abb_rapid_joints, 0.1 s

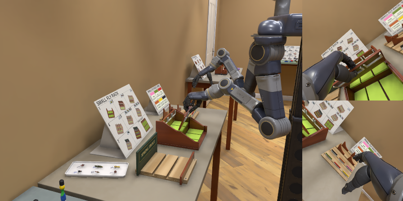R joints 21 20 14 115 24 -108 -38, 422 -321 218, 0 0 -100, 96 27 0, 96, tips 15 -12 123, 21 106 124, 4 106 125, -13 107 122, -28 104 102. L joints -39 -11 -2 119 -40 -62 45, 422 61 168, 40 -1 -92, -92 -1 -40, 3, tips 16 -36 124, 23 -54 125, 8 -54 125, -10 -43 56, -22 -42 51. Torso joints 721. Base. Camera 112 1344 576, 37 -89 -26, -93 -38 0
T_ROB_R: MoveAbsJ [21.0,19.9,14.2,115.1,24.3,-107.7,-38.1], vmax, fine, tool0;
T_ROB_R: g_MoveTo 96.0;
T_ROB_R: Set_thumb [15.0,-12.0,123.1];
T_ROB_R: Set_index [21.1,105.7,124.2];
T_ROB_R: Set_middle [4.0,106.2,125.3];
T_ROB_R: Set_ring [-12.5,106.7,121.6];
T_ROB_R: Set_little [-28.2,104.4,102.2];
T_ROB_L: MoveAbsJ [-38.6,-10.7,-2.1,118.9,-40.4,-61.6,45.0], vmax, fine, tool0;
T_ROB_L: g_MoveTo 2.6;
T_ROB_L: Set_thumb [15.8,-36.4,124.0];
T_ROB_L: Set_index [22.9,-54.3,125.1];
T_ROB_L: Set_middle [7.8,-53.6,125.2];
T_ROB_L: Set_ring [-10.4,-43.2,55.9];
T_ROB_L: Set_little [-22.0,-42.1,50.8];
Set_torso [720.8];
Set_base [0.0,0.0,0.0];

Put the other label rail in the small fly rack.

T_ROB_R: Set_thumb [14.9,-11.9,123.1];
T_ROB_L: MoveAbsJ [-38.8,-11.1,-2.7,118.1,-42.1,-61.6,46.8], vmax, fine, tool0;
T_ROB_L: g_MoveTo 0.0;
T_ROB_L: Set_thumb [16.4,-55.7,116.6];
T_ROB_L: Set_index [21.1,-45.1,121.2];
T_ROB_L: Set_middle [5.9,-43.6,120.2];
T_ROB_L: Set_ring [-10.5,-43.5,55.8];
T_ROB_L: Set_little [-21.6,-42.1,50.7];
Set_base [0.1,0.0,0.0];
